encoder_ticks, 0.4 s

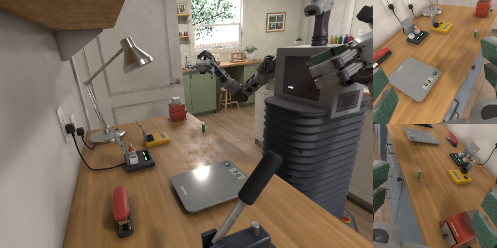R joints 0 48 38 122 -70 84 -37, 463 -359 233, 49 79 -37, 86 -51 6, 112. L joints 20 55 29 117 -75 89 -14, 487 369 315, 55 -71 -44, -76 -65 9, 112. Torso joints 280. Camera 955 749 403, -30 -88 -36, -93 35 -8
2043,2597,2481,3437,1255,3007,1624,112,2274,2673,2380,3379,1195,3066,1888,112,280

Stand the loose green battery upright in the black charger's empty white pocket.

2043,2597,2481,3436,1255,3007,1623,112,2267,2674,2364,3409,1176,3045,1917,80,280
